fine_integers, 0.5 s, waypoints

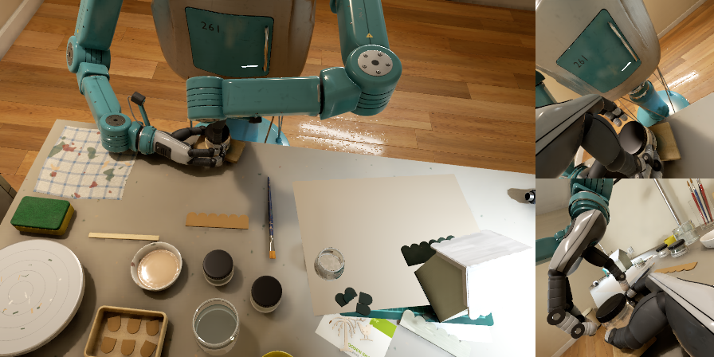R 377 -3 792, -55 81 -21, 82 57 7, 47, tips 16 12 124, 21 73 125, 3 75 125. L 372 -2 827, 1 1 -100, 97 23 1, 69, tips 13 -5 124, 21 -89 125, 4 -89 125. Camera 926 113 1485, -55 1 -83, -9 99 8
37701,-300,79239,-8082,-16557,-7442,4697,1611,1235,12427,2066,7318,12535,326,7547,12525,37167,-168,82658,19467,24600,162,6860,1290,-525,12441,2104,-8895,12542,374,-8876,12537

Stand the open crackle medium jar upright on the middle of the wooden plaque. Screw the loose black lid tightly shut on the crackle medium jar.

37683,-322,79223,-8114,-16637,-7435,3302,1837,4426,11723,2075,5451,12029,394,6500,12183,37229,-46,82515,4802,31050,28,6978,1517,-422,12453,2105,-8883,12544,375,-8880,12539
